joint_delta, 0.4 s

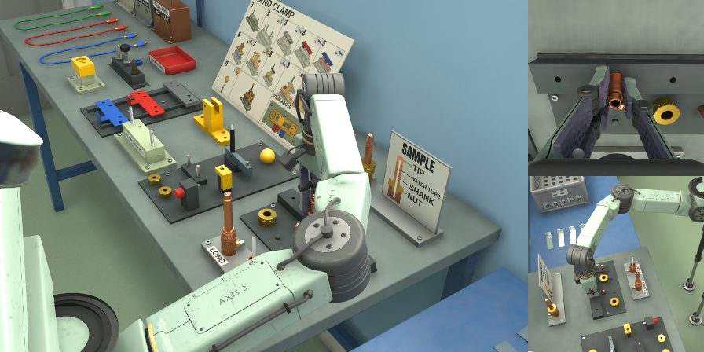R joints 1 105 -86 73 -76 98 -119, 709 356 917, 0 0 -100, 21 -98 0, 14. Torso joints 590. Base. Camera 283 -483 1633, 29 77 -57, 94 -35 1

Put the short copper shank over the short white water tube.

R503528521494521528501486 B500500500
